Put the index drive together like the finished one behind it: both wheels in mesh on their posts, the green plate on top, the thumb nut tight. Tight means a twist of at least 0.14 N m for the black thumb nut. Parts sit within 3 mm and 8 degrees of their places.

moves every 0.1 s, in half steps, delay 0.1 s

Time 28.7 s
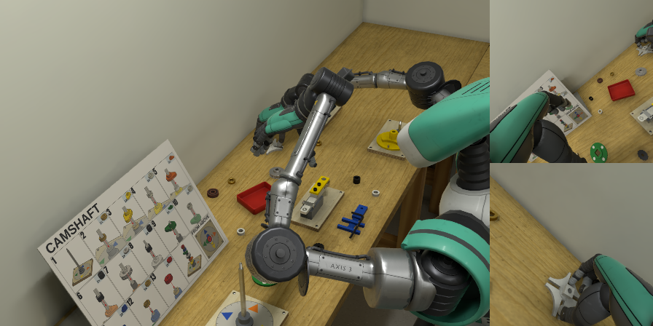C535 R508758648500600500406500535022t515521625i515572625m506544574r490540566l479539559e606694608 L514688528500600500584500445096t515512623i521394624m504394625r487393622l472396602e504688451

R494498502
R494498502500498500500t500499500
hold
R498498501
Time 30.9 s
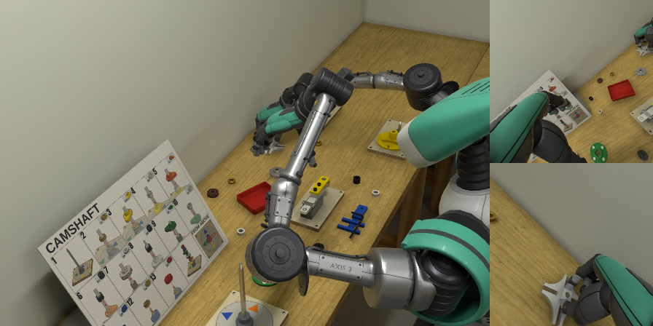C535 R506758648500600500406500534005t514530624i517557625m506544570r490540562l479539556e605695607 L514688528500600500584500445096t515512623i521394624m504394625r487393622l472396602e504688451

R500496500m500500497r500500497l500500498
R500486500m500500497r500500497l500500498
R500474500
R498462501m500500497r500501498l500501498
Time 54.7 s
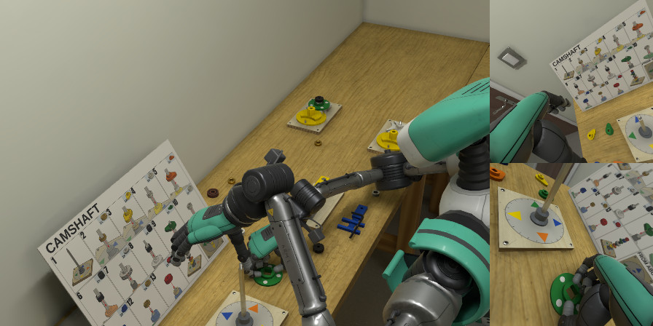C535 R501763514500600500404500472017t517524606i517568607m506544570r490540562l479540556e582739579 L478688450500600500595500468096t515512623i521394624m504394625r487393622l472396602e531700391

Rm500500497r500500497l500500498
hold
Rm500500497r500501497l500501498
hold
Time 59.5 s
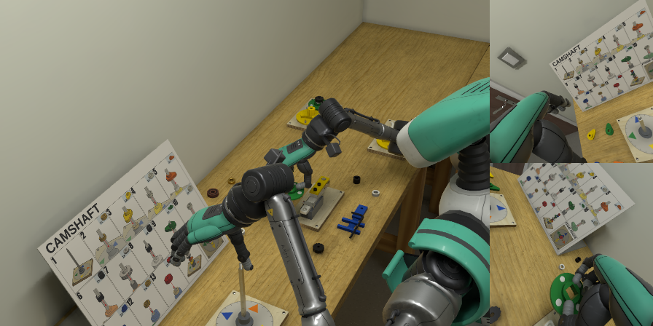C535 R518732557500600500400500497017t517524606i517568608m506545563r490543556l478541551e600730601 L478688450500600500595500468096t515512623i521394624m504394625r487393622l472396602e531700391

R543498575500514500500
R544498577500514500500
R545498579500516500500
R546496578501516497500e569490526
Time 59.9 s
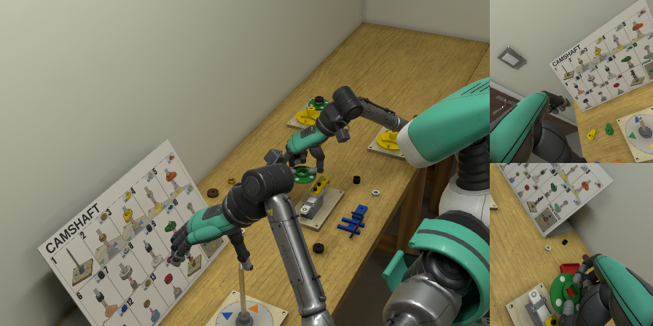C535 R527732573499600500400499507017t517524606i517568608m506545563r490543556l478541551e613730607 L478688450500600500595500468096t515512623i521394624m504394625r487393622l472396602e531700391

R548498576501514497500
R548496576502514499500
R547498574500514500500
R547496574500514500500
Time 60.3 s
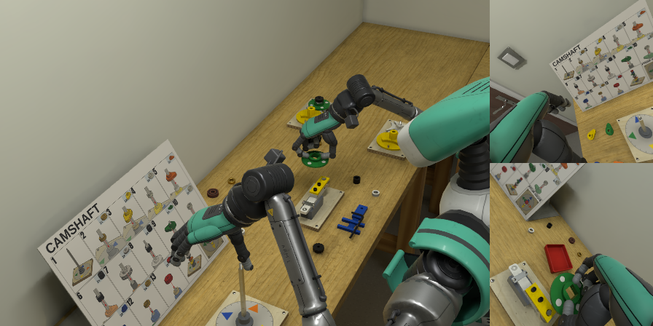C535 R537731588500600500402500517017t517524606i517568608m506545563r490543556l478541551e627728611 L478688450500600500595500468096t515512623i521394624m504394625r487393622l472396602e532700391

R546498572499514498500
R548498571500516500500
R552498570500516500500
R555498568500514500500
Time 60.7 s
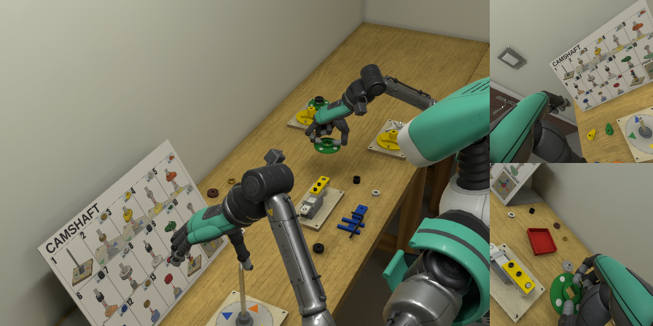C535 R546731603500600500404500528017t517524606i517568608m506545563r490543556l478541551e642725612 L478688450500600500595500468096t515512623i521394624m504394625r487393622l472396602e532700391

R557500568501514497500
R559500567501514497500
R561498566500516500500
R561498566500516500500
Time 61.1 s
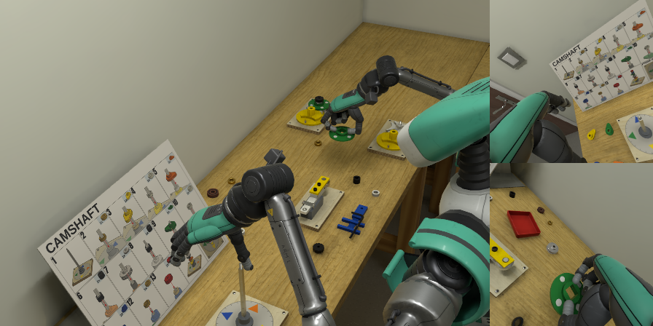C535 R558731616500600500407500537017t517524606i517568608m506545563r490543556l478541551e658718611 L478688451500600500595500468096t515512623i521394624m504394625r487393622l472396602e532700391

R560498564500514500500
R559504562500512500500e590360460
R561508562500514500500
R566510562500516500500
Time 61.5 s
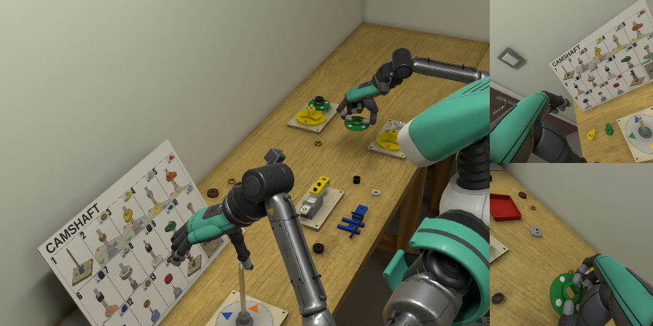C535 R570732629500600500411500546017t517524606i517568608m506545563r490543556l478541551e675694603 L478688451500600500595500468096t515512623i521394624m504394625r487393622l472396602e532699391

R568512561500514500500
R568514561500514500500
R568516561500514500500
R568518557500514500500
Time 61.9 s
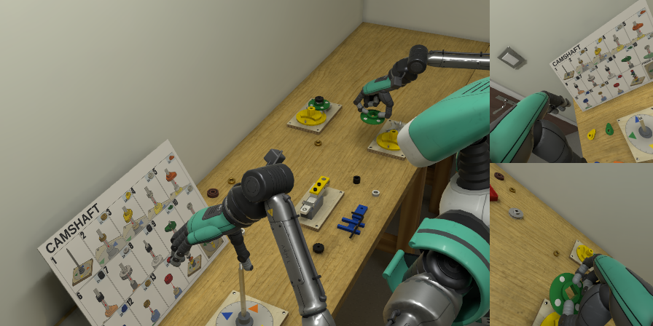C535 R584735641500600500416500554017t517524606i517568608m506545563r490543556l478541551e682682595 L478688450500600500595500468096t515512623i521394624m504394625r487393622l472396602e532700391

R567518555500514500500
R566524551500514500500
R564528548500514500500
R557528540500512500500
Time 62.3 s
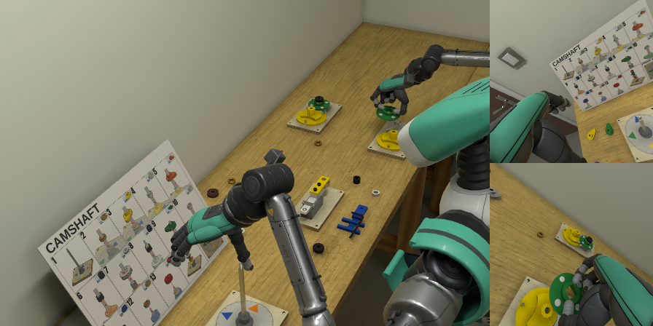C535 R597740652500600500422500562017t517524606i517568608m506545563r490543556l478541551e685680590 L478688450500600500595500468096t515512623i521394624m504394625r487393622l472396602e532700391

R548526533499508498500
R536522525499506498500
R525518518
R513512510500504500500
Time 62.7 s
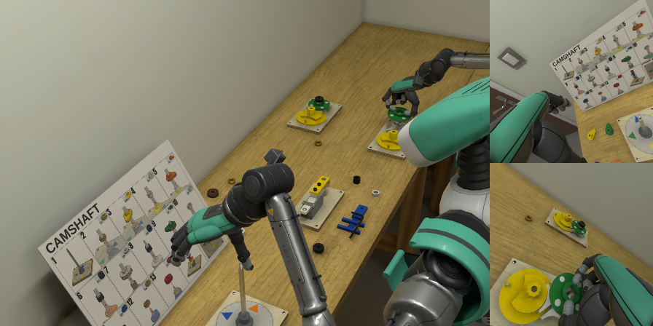C535 R605744657500600499425501566017t517524606i517568608m506545563r490543556l478541551e687680589 L478688450500600500595500468096t515512623i521394624m504394625r487393622l472396602e532700391

R504508505
R501508502
R500510500
R500516500
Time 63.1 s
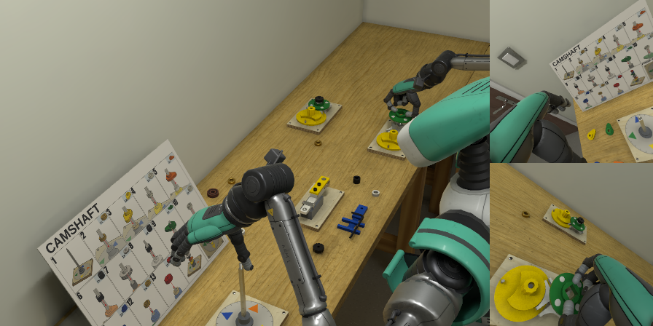C535 R605746658500600499426501567017t517524606i517568608m506545563r490543556l478541551e686680589 L478688450500600500595500468096t515512623i521394624m504394625r487393622l472396602e532700391

R498518501
R500516500
R500514500
R500510500
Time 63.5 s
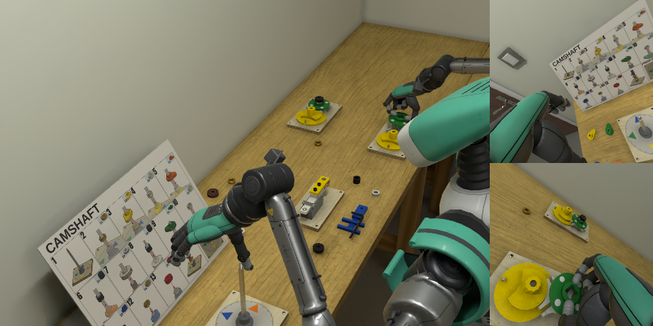C535 R605750658500600499426501567017t517524606i517568608m506545563r490543556l478541551e686680590 L478688451500600500595500468096t515512623i521394624m504394625r487393622l472396602e532700391

R500506500
hold
hold
R500500500
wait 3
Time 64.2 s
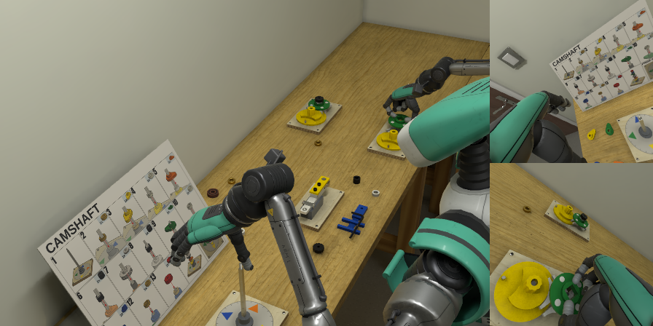C535 R605751658500600499426501567017t517524606i517568608m506545563r490543556l478541551e686681590 L478688450500600500595500468096t515512623i521394624m504394625r487393622l472396602e532700391

R499500498
R499502498497500499500
R501502497495500498500
R502502499493502499500
R500502500493502499500
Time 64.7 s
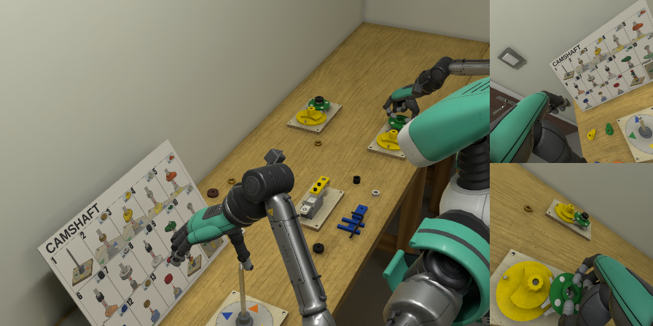C535 R605751658501600496426504567017t517524606i517568608m506545563r490543556l478541551e685681591 L478688450500600500595500468096t515512623i521394624m504394625r487393622l472396602e532700391

R500504500492502497500
hold
R500502500
R502502499497500499500
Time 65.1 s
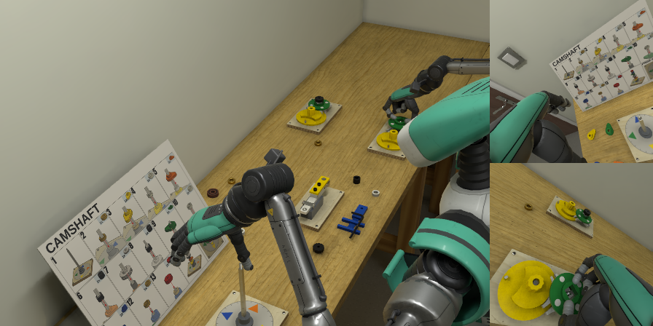C535 R605752658503600492427507567017t517524606i517568608m506545563r490543556l478541551e685682592 L478688451500600500595500468096t515512623i521394624m504394625r487393622l472396602e532700391

hold
hold
Rt498504498
R500498500
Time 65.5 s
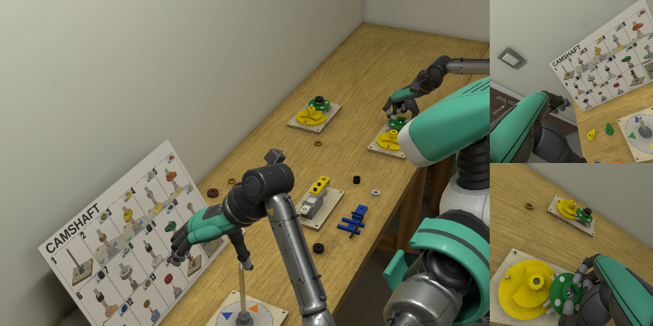C535 R606752657503600491427508567017t516524607i517568608m506545563r490543556l478541551e685683592 L478688450500600500595500468096t515512623i521394624m504394625r487393622l472396602e532700391

hold
hold
hold
R500500500500502500500
R500500500500506500500
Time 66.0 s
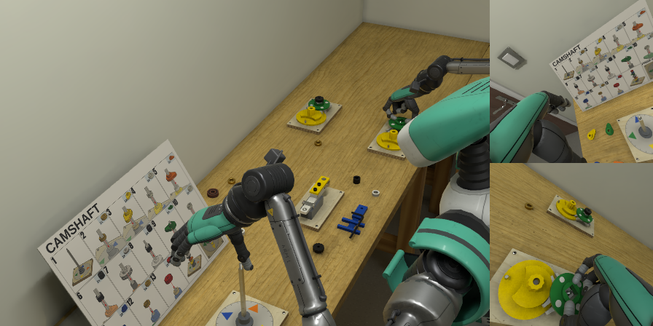C535 R605752658503600491427508568017t515525607i517568608m506545563r490543556l478541551e684683593 L478688450500600500595500468096t515512623i521394624m504394625r487393622l472396602e532700391

R500500500499508498500
R500500500499508498500
R500500500499506498500
R500500500
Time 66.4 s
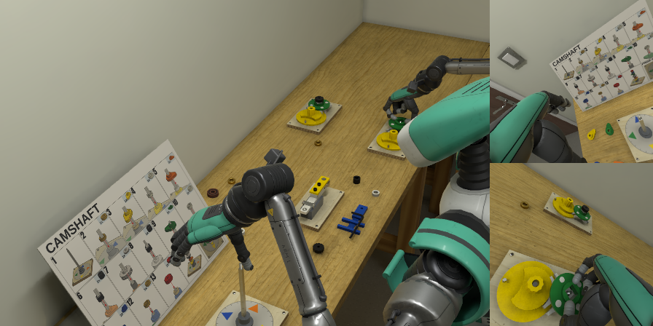C535 R605752658504599491431509571017t515525607i517568608m506545563r490543556l478541551e684682593 L478688450500600500595500468096t515512623i521394624m504394625r487393622l472396602e532700391

R500502500t501503498i501494498
hold
R500504500
R500506500
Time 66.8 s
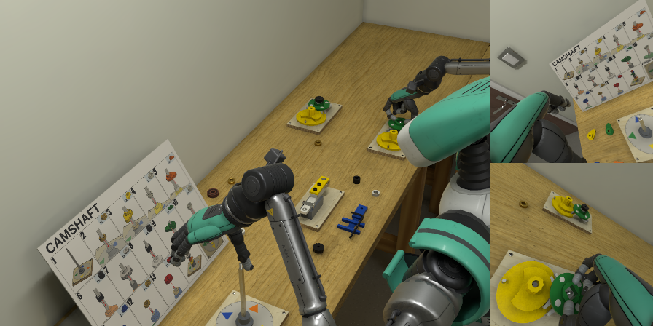C535 R605753658504599491431509572017t516525607i517568608m506545563r490543556l478541551e684682593 L478688450500600500595500468096t515512623i521394624m504394625r487393622l472396602e532700391

R500508500
R500506500
R502506499
R502504499
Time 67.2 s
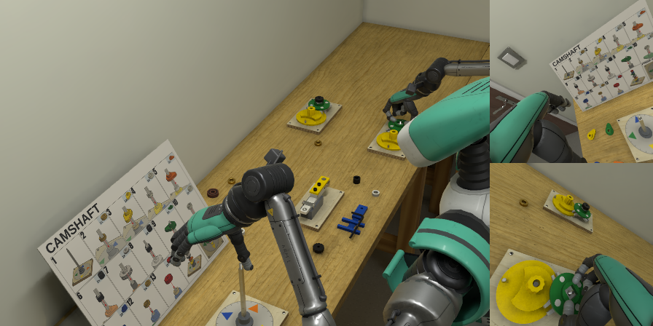C535 R605754658504599491431509572017t516524607i517568608m506545563r490543556l478541551e684682593 L478688450500600500595500468096t515512623i521394624m504394625r487393622l472396602e532700391

R502504499
R499504498
R499506498
R500506500
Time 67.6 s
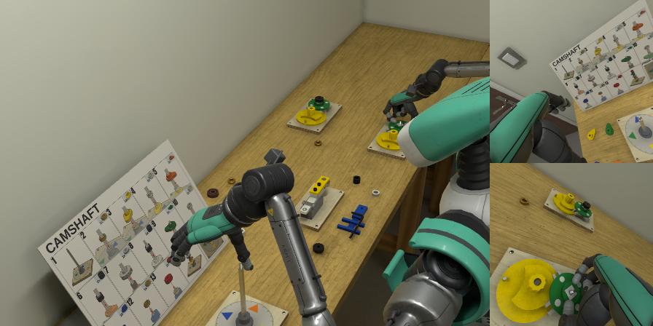C535 R605755657504599491431509572017t516524607i517568608m506545563r490543556l478541551e684682593 L478688450500600500595500468096t515512623i521394624m504394625r487393622l472396602e532700391

R500504500
R500506500
R500500500
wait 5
Rt500502499i501497499
